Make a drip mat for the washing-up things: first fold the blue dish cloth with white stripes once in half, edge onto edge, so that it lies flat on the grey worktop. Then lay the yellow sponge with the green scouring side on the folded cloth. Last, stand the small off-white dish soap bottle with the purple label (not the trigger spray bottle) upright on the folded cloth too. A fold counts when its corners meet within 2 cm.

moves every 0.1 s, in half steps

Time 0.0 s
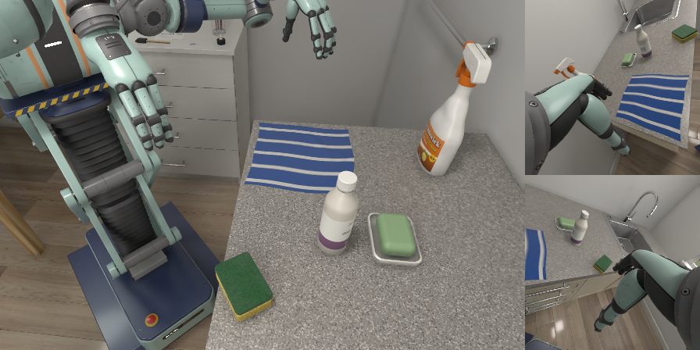C544 R454579361499600500563500422096t515488623i521606624m504606625r487607622e377541327 L524582441500600500436500577096t515512623i521394624m504394625r487393622e491586522

R496498501 L497500503
L497498503m500502500
Li498500500m500519499r500511501
Li496500500m500544485r500542494
Li495500500m501554462r502563467
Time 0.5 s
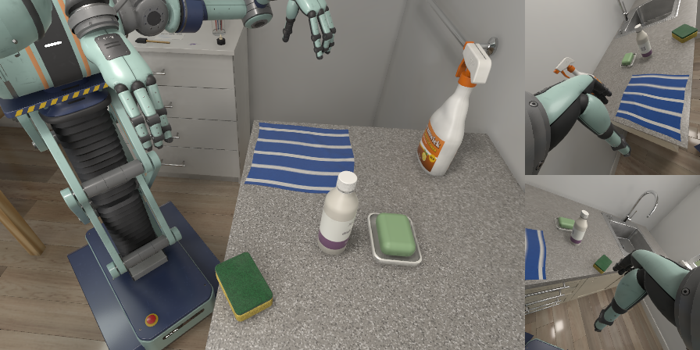C544 R453579361499600500563501422096t515488623i521606624m504606625r487607622e377541327 L523582441499600500436499577091t515512623i519395624m504418622r487412622e491586522

Lm502539457r503549448
Li498500500m502516471r502521457
Lm501503489r501502478
Lm500501494
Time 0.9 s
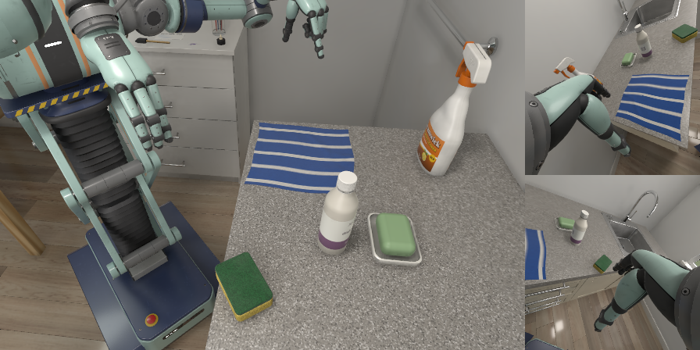C544 R453579361499600500563501422096t515488623i521606624m504606625r487607622e377541327 L523582441499600500436499577072t515512623i515395624m506456579r490460569e491586522

Lm500500495r500499497
Rm500498500
Ri498500500m500481499r500489501
Ri496500500m500456485r500458494
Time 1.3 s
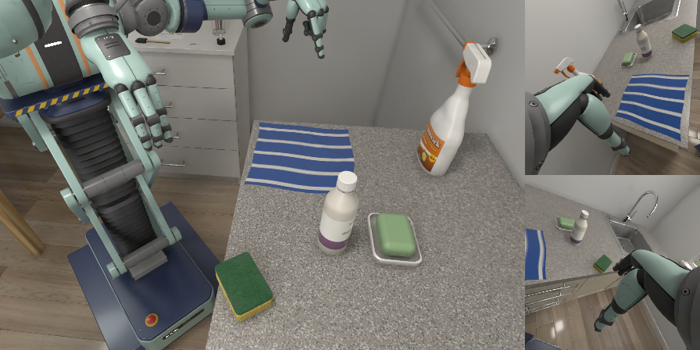C544 R453579361499600500563501422096t515488623i521606624m504604625r487606622e377541327 L523582441499600500436499577072t515512623i515394624m506456574r490459566e491586522

Ri495500500m502446462r502437467
Rm502461457r503451448
Ri498500500m502484471r502480459
Rr501497481
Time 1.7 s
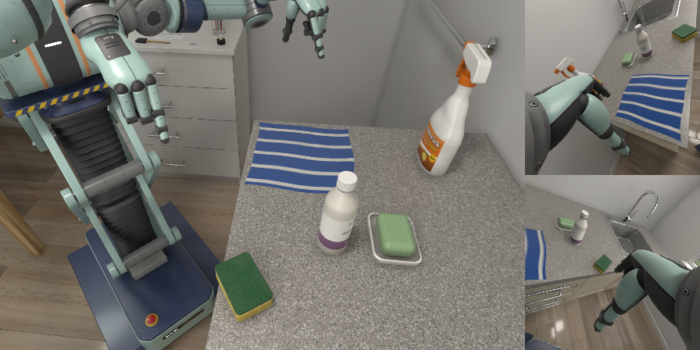C544 R453579361499600500563501422071t515488623i516604624m506544581r490539574e377541327 L523582441499600500436499577072t515512623i515394624m506456574r490459566e491586522

Rm500499494r500499494
R499500503i500499500m500500495r500501495
R504502505500498500500t500503501i500496501r500501496 L498502501500498500500t500496501i500503501
R514508507500496500500t500507501i500494501 L497508499500494500500t500493502i500507502
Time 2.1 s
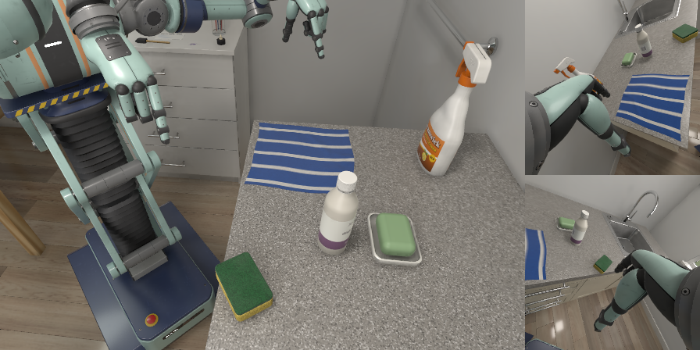C544 R454580361499600500564501423070t515488623i515603624m506543574r490540567e377541327 L524582441499600500436499577070t515511623i515395624m506456574r490459566e491586522

R530518512502490499500t500510501i500492501 L499520496500486500500t500491501i500509501
R550528517503482497500t500510500i500490500 L500534494500480500500t500490500i500510500
R566536521505478496500t500510500i500490500 L501546491500474500500t500489500i500510500
R575542522505474496500t500510500i500490500 L500552489499468498500t500490500i500510500
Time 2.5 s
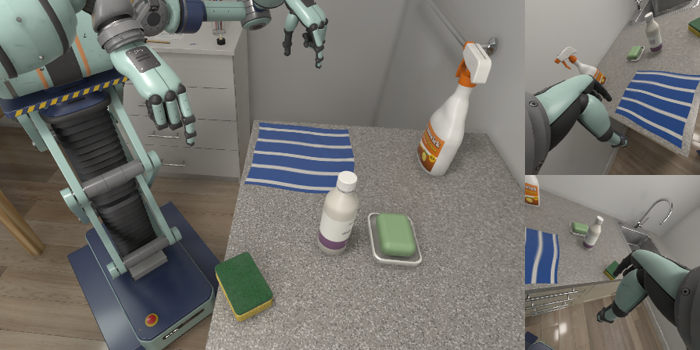C544 R462585364500600502571501429053t515500624i515592625m506543574r490540566e383546329 L524588439499600500427499568053t515500625i515407625m506456574r490459566e490588522

R580546524505472496500t500511500i500490500 L500554489497466499500t500490500i500510500
R580546524505472496500t500511500i500490500 L500554489498466501500t500490500i500510500
R581546526505472496500t500511500i500489500 L502556488500464500500t500490500i500510500
R581546526505472496500t500510500i500489500 L500556489499466498500t500490500i500511500
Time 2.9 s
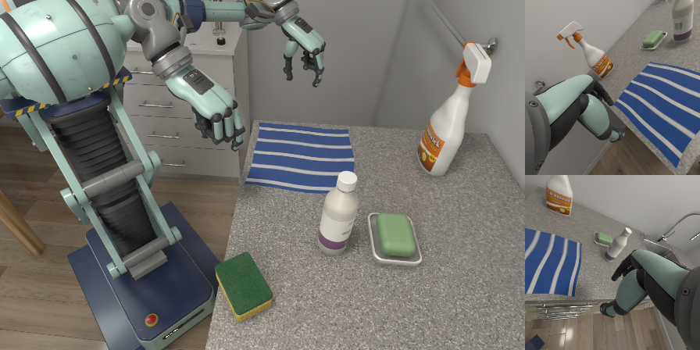C544 R483596370501600507585503448031t515515624i515578625m506543574r490540566e392554334 L525602435499600500410499543032t515486625i515422625m506456574r490459566e490588523

R580548524504472494500t500509500i500496500 L500554489499466498500t500491500i500505500
R580548524506474493500t500502500i500496500e543534537 L500552489500468500500t500497500i500505500
R580546524507474495500t500502500e546532546 L500544494500472500500t500497500
R580542524505472496500t500502499i500496499 L499534498498478501500t500497499i500503499
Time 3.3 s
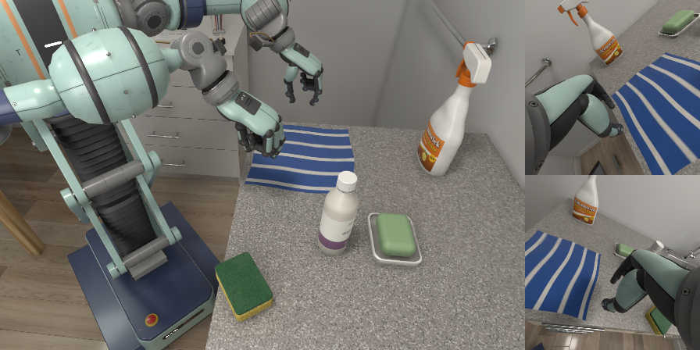C544 R501607375502599511594502467021t515522624i516571625m506543574r490540566e401561342 L525614432500600501402500520021t515479625i516429625m506456574r490459566e493580521

R576544524504474494500t501514497i501487497m500500498r500501498 L498520501498486501500t501488497i501512497m500500498r500500498
R567538523504476494500t500502500i500499500m500500501r500501500 L500508504t500499500i500501500m500500501r500501500
R548528518503482497500t500505500i500496500m500501500r500500499 L498500507500498500500t500494499i500505499m500500499r500500499
R529518512503488497500t499495502i499506502m500500501r500499501 Lt499504501i499495501m500500501r500500501
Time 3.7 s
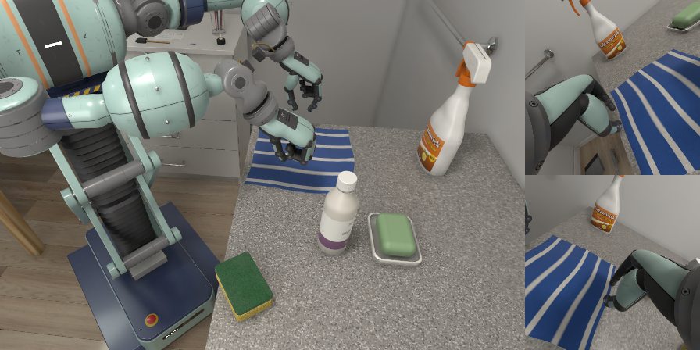C544 R516616379501599514599501484011t515528624i516566625m506543574r490541565e411569354 L526617431500600500401500513012t516472624i516434624m506457574r490460566e494575520

R512508508 Li499496501
R501502504r500500501 L496498506
Rt500498500
hold
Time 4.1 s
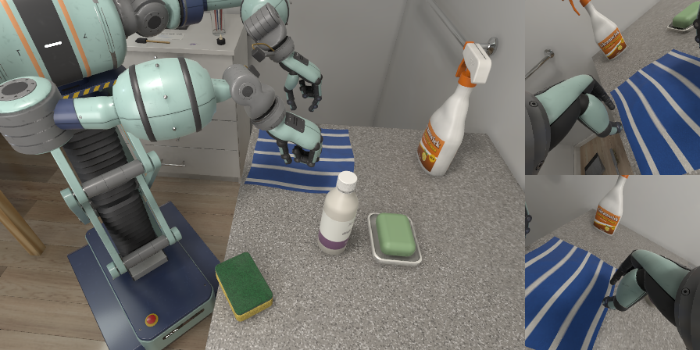C544 R519617380502599515599500487016t515525625i515569626m506543574r490540566e412570357 L525617431500600500401500513017t515475624i515431625m506457574r490460566e494575520

hold
hold
R493496505
R493494505 L498496512
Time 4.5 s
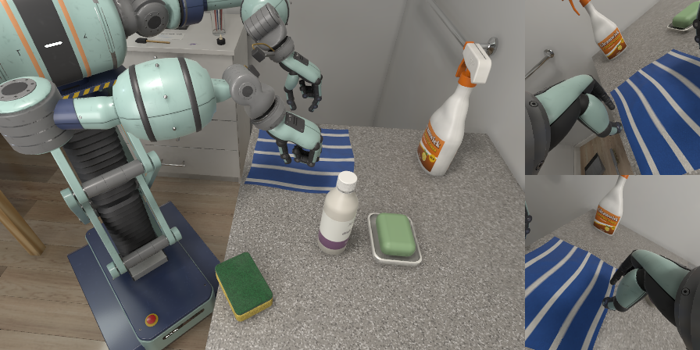C544 R519617380502599515599500487017t515524625i515569626m506543574r490540566e412570357 L525617431500600500401500513017t515475624i515431625m506457574r490460566e494575520

hold
hold
L497498508
hold
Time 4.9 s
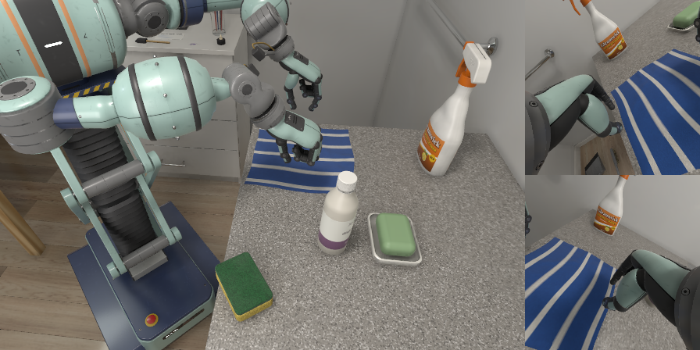C544 R519617380502599515599500487017t515524625i515569626m506543574r490540566e412570357 L525617432500600500401500513017t515475624i515431625m506457574r490460566e494576520

R493500503
R492508501 L498506505
R493516498 L499516503
R493530494 L499530503
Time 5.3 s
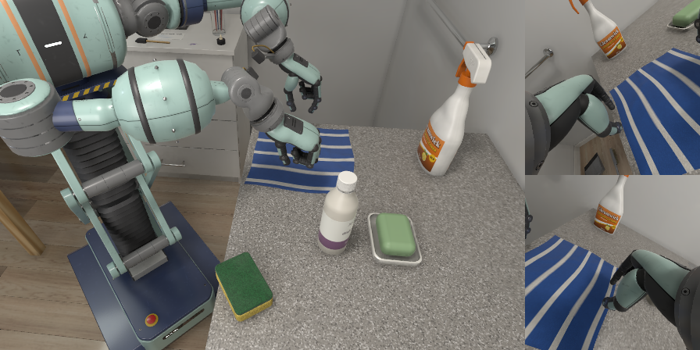C544 R518619380502599515599500487017t515524625i515569626m506543574r490540566e412571356 L525619431500600500401500513017t515475624i515431625m506457574r490460566e494575520

R493542492 L501540502499502498500
R493542494 L501542502
R495534498 L499536503
R494524500 L498522507
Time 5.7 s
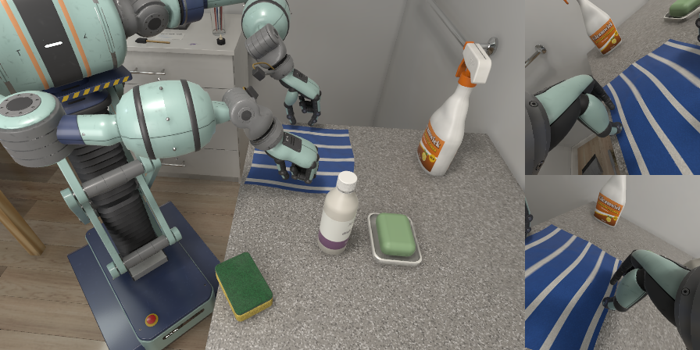C544 R518628378502599516599500487017t515524625i515569626m506543574r490540566e411576356 L526628430500600500401500514017t515475624i515431625m506457574r490460566e495571519

R493512503 L497510510
hold
R495498504
hold
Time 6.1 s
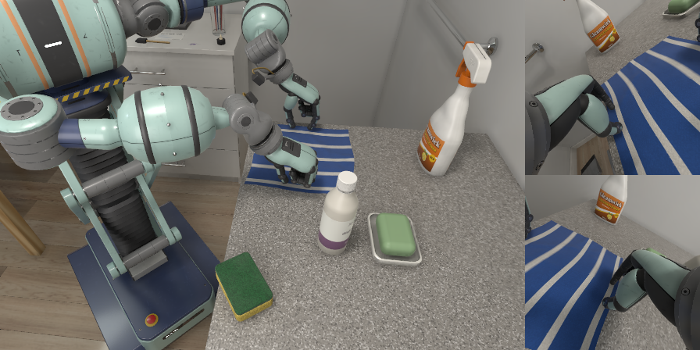C544 R518630378502599515599500487017t515524625i515569626m506543574r490540566e411577356 L525630430500600500401500514017t515475624i515431625m506457574r490460566e496570518

hold
hold
hold
R495498504
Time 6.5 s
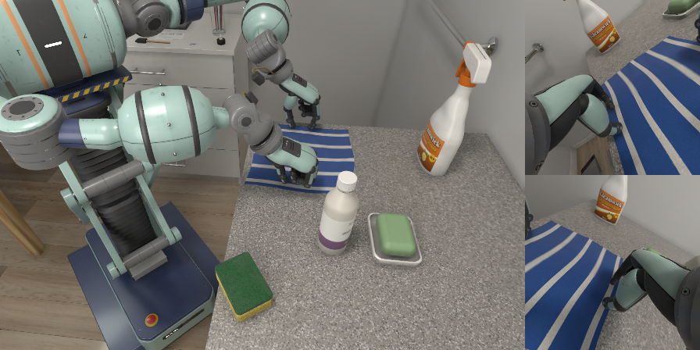C544 R518630378502599515599500487017t515524625i515569626m506543574r490540566e411577356 L526630430500600500401500514017t515475624i515431625m506457574r490460566e496570518

R495500504 L498500512
R495502504 L501502513
R494502502 L501502513
R493502503 L498500512
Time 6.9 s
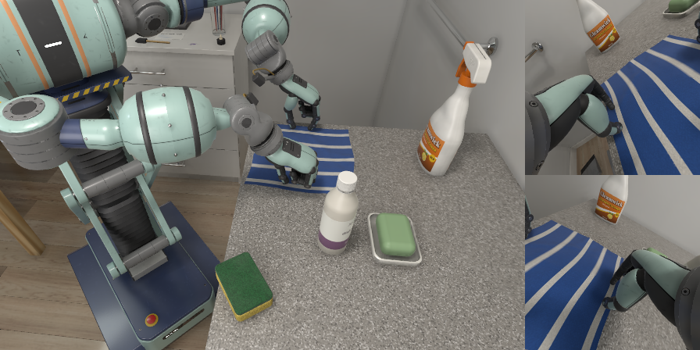C544 R518631378502599515599500487017t515524625i515569626m506543574r490540566e411577356 L526631430500600500401500514017t515475624i515431625m506457574r490460566e495571519

R493502503 L498500512
R495502504 L498502512
R495502504 L498502512
R495502504 L498502512
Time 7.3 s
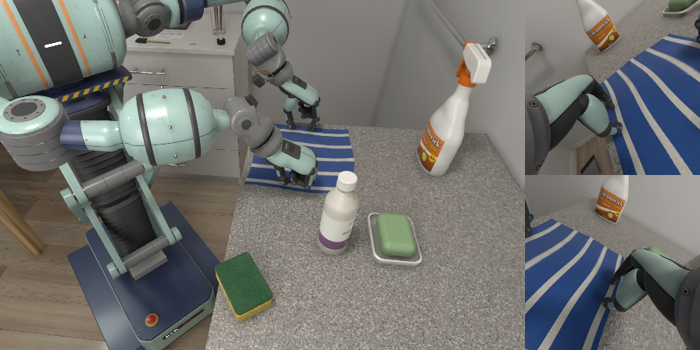C544 R518631378502599515599500487017t515524625i515569626m506543574r490540566e411578356 L526631430501600500401501514017t515475624i515431625m506457574r490460566e496571518

R495502504
Rt500502500i499498500 L500502511i500501500
Lt501493499i501508499m500500499r500500499
R495504504t500503500i500497500 Lt502487497i502514497m500500497r500500497
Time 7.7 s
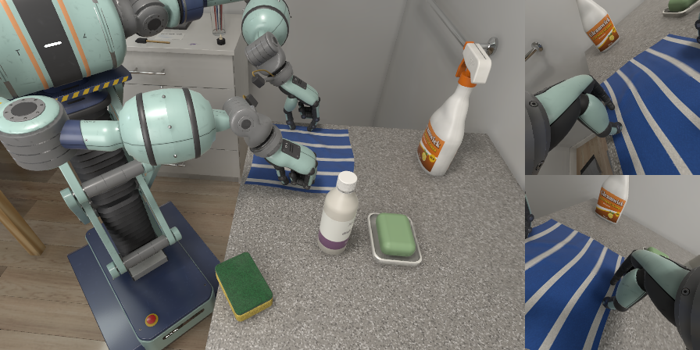C544 R518631378502599515599500487015t515525625i515569626m506543574r490540566e411578356 L526631430501600500401501514015t515474624i515433625m506457574r490460566e496570518

Ri500497499 Lt502483496i502516495m500500497
R494504502i500497499 Lt501487496i501512496m500500497r500500497
Rt501507498i501492498m500500499r500500499 Lt500493498m500500497r500500497
R496502501t501511497i502489497m500500497r500500497 L500500511t500498500i500501500m500500497r500500497
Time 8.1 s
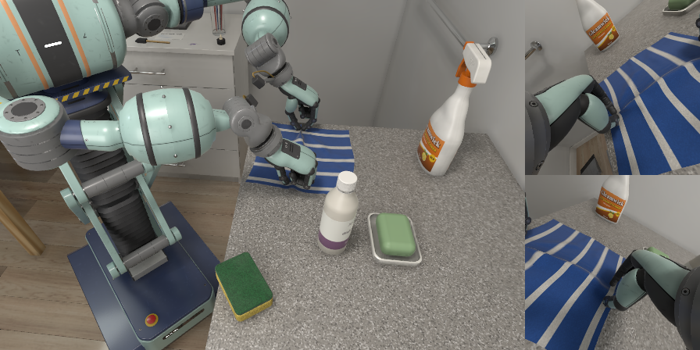C544 R518632379502599515599500487011t515528624i515564625m506543574r490540566e411578356 L526632430500600500401501514000t516461621i517446622m506456570r490460562e496570518

Rt501513497i502487497m500500497 Lt500500501i500499501m500500497r500500497
Ri501493498m500500497r500500497 L500502511t499502502i499497502m500500497r500499497
R494500502t500503500i500498500m500500497r500500497 Lt499504502i499497502m500500497
Rt500499501i500501501m500500497r500500497 Li499497502m500499498r500499499
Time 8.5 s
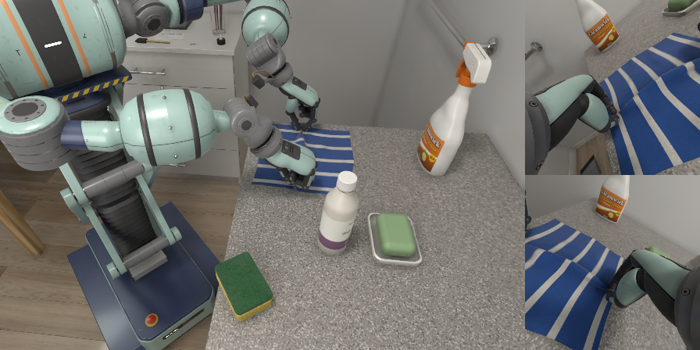C544 R518632379502599515599500487000t516539622i517554622m506543570r490540562e411578356 L526632430501600500401501514000t515460622i516445623m507456566r490459558e496570518

R496502501t499498501i499502501m500500497r500500497 L499502513m500500501r500500501
R497504503t499497501i499502501m500500497r500501498 Lt500504502i499496502m500500503r500500502
R495504504t499497501i499503501m500501499 Lm500500504r500500503
Rt499496501r500501500 Lt500504501m500500502r500500503
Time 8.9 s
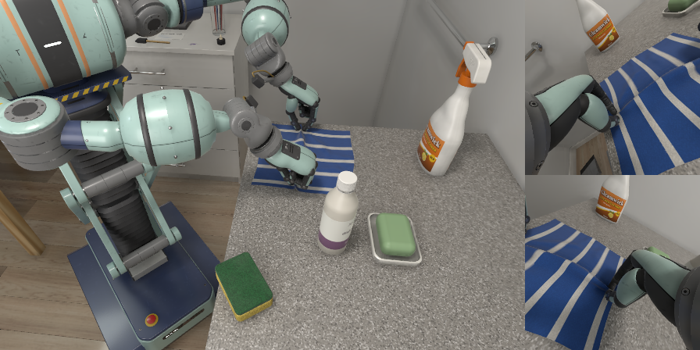C544 R518632379502599515599500487000t516538622i516555623m506544566r490541559e411578356 L526631430501600500401501514000t515462623i516444624m507456568r490459560e496570518

Rt499495502i499505502m500500502r500500503 L500502511t499505501i499495501m500500502r500501503
R494502502t499493502i499507502m500499505r500499506 Lt500507501i499493501m500500502r500501504
Rt499493502m500501504r500499506 Lt500506501r500501504
Rt499493501i499506501m500501504 Lt500506501i499494501m500500502
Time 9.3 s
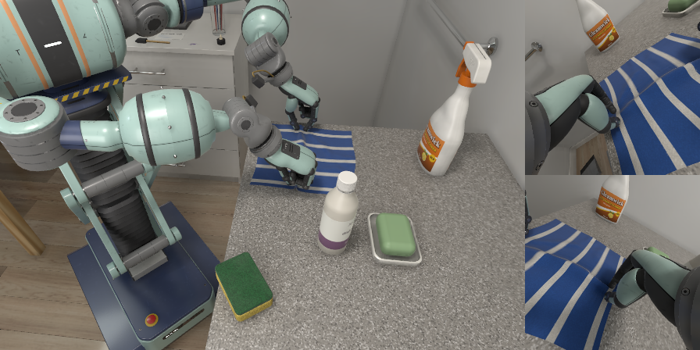C544 R518632379502599515599500487002t516535624i516560625m506544571r490540564e411578356 L526631430501600500401501514002t515465623i516441625m507456571r490460565e496569518

Rt499494501i499505501m500500502 L499502513t500506501i499494501m499500502
Rt499497501i499502501m500500502 Lt500501501i500499501m499500503
Rt500502500i500498500m500499502 Lt501495499i501505499m500500501r500500499
Rt500508498i501493498m500500499r500500498 Lt501489497i502510497m500500497r500500497
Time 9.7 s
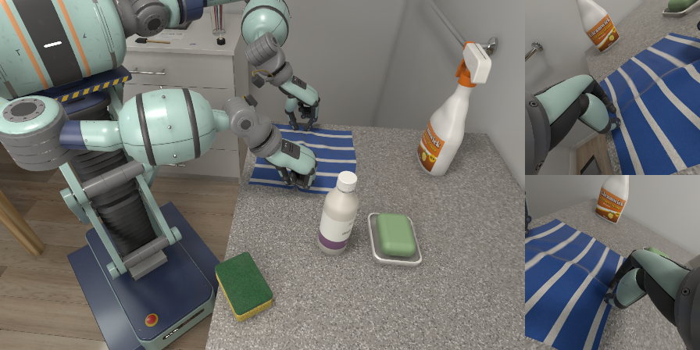C544 R518632379503599515599500487005t515532624i515561625m507544573r490540566e411578356 L525631430501600500401501514003t515466624i516440625m506456573r490460566e496570518

R496504501t501512497i502489497m500500497r500500497 Lt501487496i502512496
Rt501514495i502487495m500500497r500500497 Lt501489496i502510496m500500497r500500497
R495502504t501511496i502490496m500500497r500500497 L500500511i501509497m500500497r500500497
Rt501511496m500500497r500500497 Lm500500497
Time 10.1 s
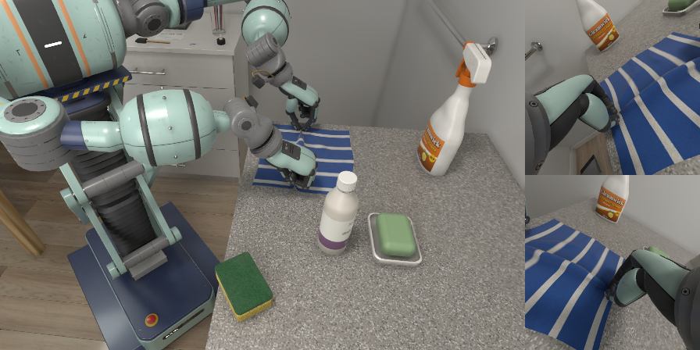C544 R518632378502599515599500487000t516540622i517554623m507544570r490540562e411578356 L526632430501600500401501514000t516460622i517446623m506456569r490460562e496570518

Rm500500497r500500497 Lt500490496i501510496m500500497r500500497
R495502504i501490496m500500497r500501497 L500502511t501489496m500500497
Rm500500497r500501497 Lm500500497r500499497
Rm500500497 Lm500500497
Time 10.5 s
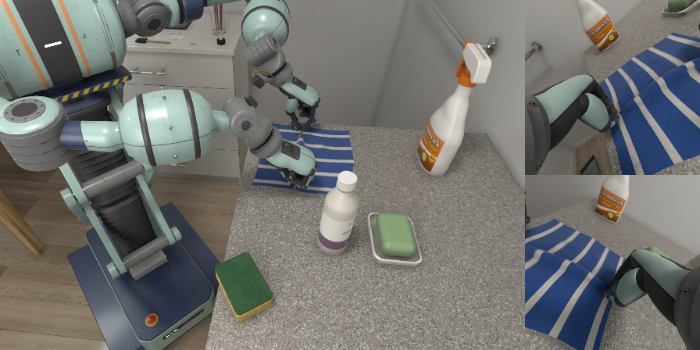C544 R518632378502599515599500487000t516540622i516554623m507544567r490541558e411578356 L526632430501600500401501514000t516460622i517446623m506456566r490460559e496570518

Rm500500497r500501498 Lr500499498
R495504504t501511496m500501498 Lm500499498r500499499
Rm500501498r500501499 Lr500499499
Lr500498499
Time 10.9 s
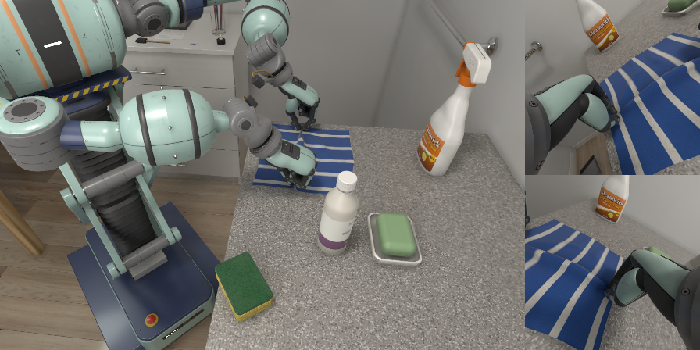C544 R518632378502599515599500487000t516540622i516555623m507545563r490542556e411578356 L526632430501600500401501514000t516460622i517446623m506455563r490458556e496570518

hold
hold
R495498504 L499496513
R495490504 L499488513
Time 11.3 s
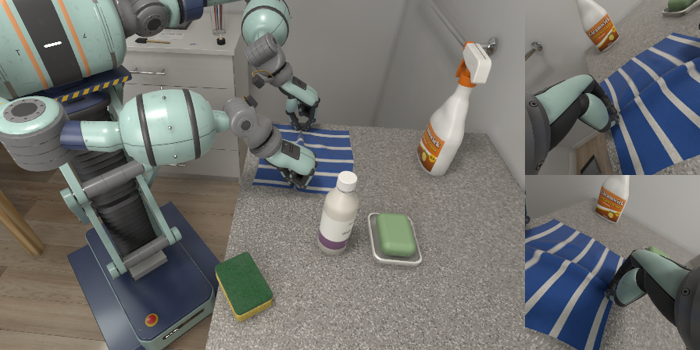C544 R518632378502599515599500487000t516540622i516555624m507545562r490543556e411578356 L525632430501600500401501514000t516460622i517446623m506455563r490457556e496570518

R495474504500502500500i502489496 L500472511
R493456505502504499500 L500454511500502500500i502510496
R489442504504504499500 L500440511500504500500
R487432505503506497500t501512496 L501434513500506500500
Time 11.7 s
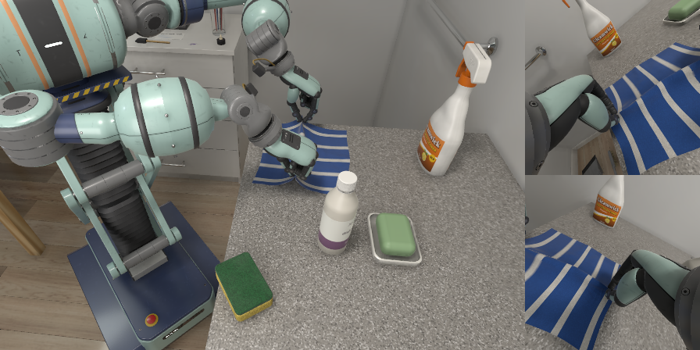C544 R518626379503599516599500485000t516540622i517554624m507545562r490543556e410574354 L526625430500600500401500515000t516460622i517446623m506455563r490457556e495574520

R484432508505510496500 L503434512500512500500
R480438510507514495500 L506438509500516500500
R474448515510518494500i502488496 L509448507502520499500
R466460518514524492500i502488495 L511458506502524499500
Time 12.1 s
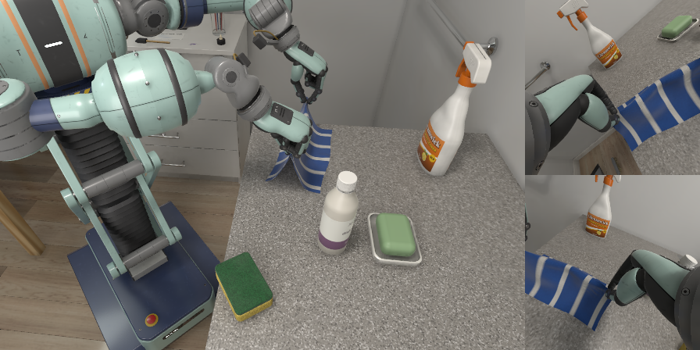C544 R514610381509597522596497474000t516540623i517555624m507545562r490543556e407567349 L528610430500600500404500526000t516460622i517446623m506455563r490457556e494579520

R463466521518528491500 L511466506500528500500
R462470524518530491500t501513495i502488495 L513468506498530501500
R462476524517530489500 L512474504500532500500
R463482525517530489500 L512480502500532500500
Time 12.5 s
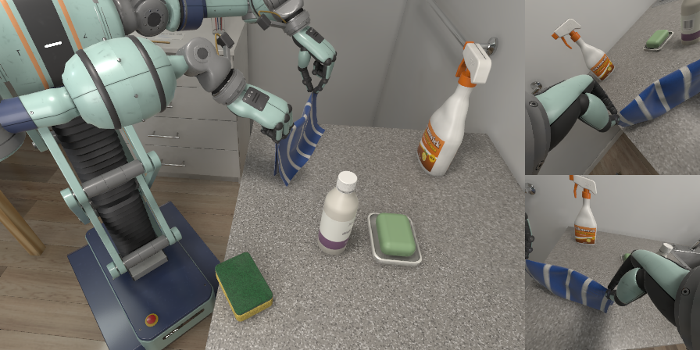C544 R507604385523593530588494452000t516540623i516554624m507545562r490543556e401564341 L531603430500600500412500547000t517460622i517446624m506455563r490457556e493584521

R463490527518530491500 L511486500500530500500
R464496529516530492500 L511492500500530500500
R465498531516530492500e496508495 L510498498500532500500
R468500532518528491500e496502495 L508498499500530500500
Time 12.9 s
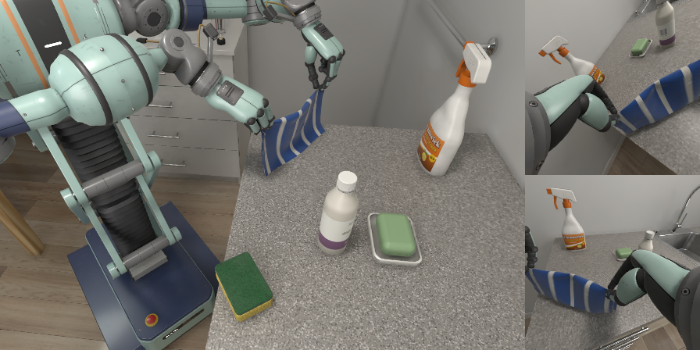C544 R500602391537586535574496433000t516540623i516554624m507545562r490543556e399565339 L534602429500600500426500567000t517460622i517446624m506455563r490457556e492585521

R469500530516526492500e499508498 L506498500500528500500
R472498526514524492500e499516498 L504498499498526501500
R478502520510518494500e503518503 L502500499498518501500
R488500513507510497500 L501498502500510500500
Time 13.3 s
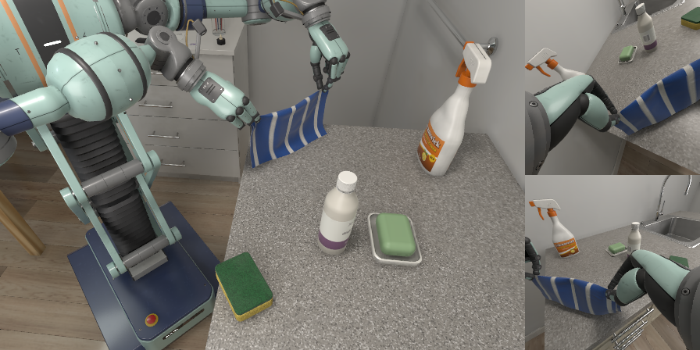C544 R494602396549579536560499420000t516540623i517554624m507545562r490543556e400566339 L536601428499600500439500579000t517460622i517446624m506455563r490457556e492584521

R494500507502504499500
hold
hold
L495498504500502500500
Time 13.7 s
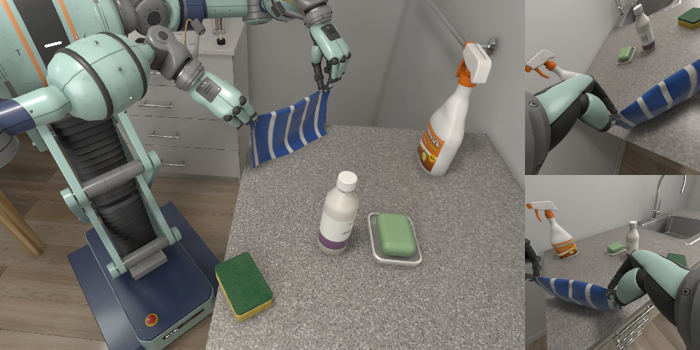C544 R494602397550579536559500419000t516540623i517554624m507545562r490543556e400566340 L537601428499600500440499580000t517460622i517446624m506455563r490457556e493584520

hold
hold
hold
hold
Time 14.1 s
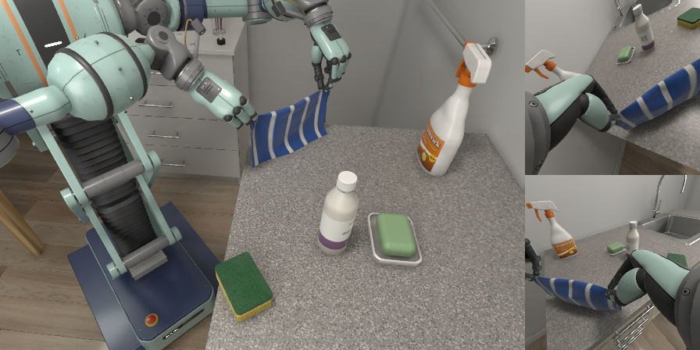C544 R494602397550579536559500419000t516540623i517554624m507545562r490543556e400566340 L537601428499600500441499581000t517460622i517446624m506455563r490457556e493584520

R497498503
L494498502
hold
hold
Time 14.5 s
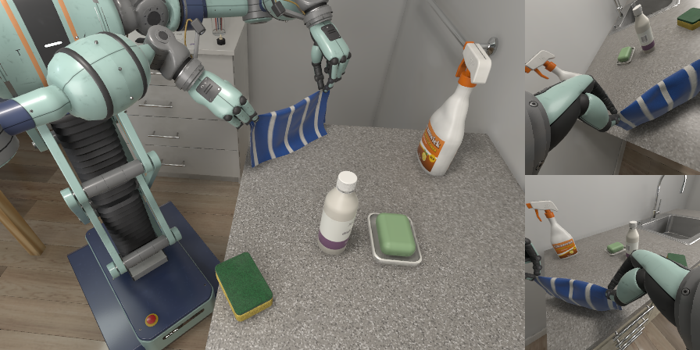C544 R494602397550579536559500419000t516540623i517554624m507545562r490543556e400566340 L537601428499600500441499581000t517460622i517446624m506455563r490457556e493583520

hold
hold
hold
R500502500 L496502501
R502504495 L497506499
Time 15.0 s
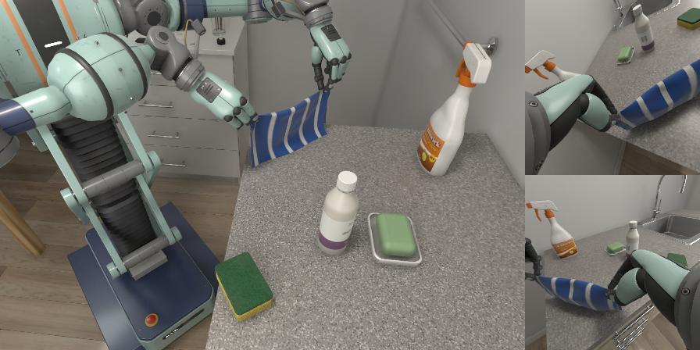C544 R494602396550579536559500419000t516540623i517554624m507545562r490543556e400566340 L537602428499600500441499581000t517460622i517446624m506455563r490457556e493583520

R506510489 L502510495
R509514486 L506514489
R510516483 L507516486
R509516484 L506514489
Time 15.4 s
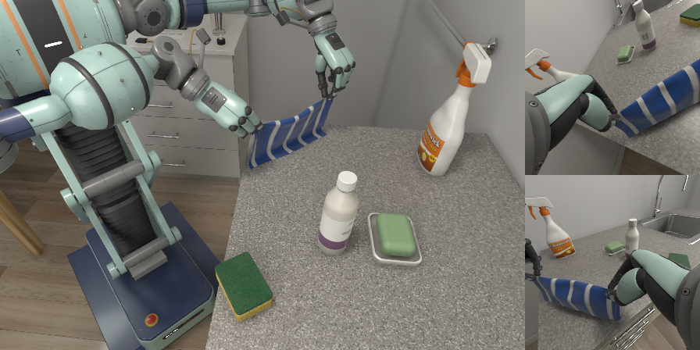C544 R496605393550579536559500419000t516540623i517554624m507545562r490543556e399568339 L539605425499600501441499581000t517460622i517446624m506455563r490457556e494578520

R506510487 L502510495499500498500
R503504492 L500506500
L497502503
R499500503
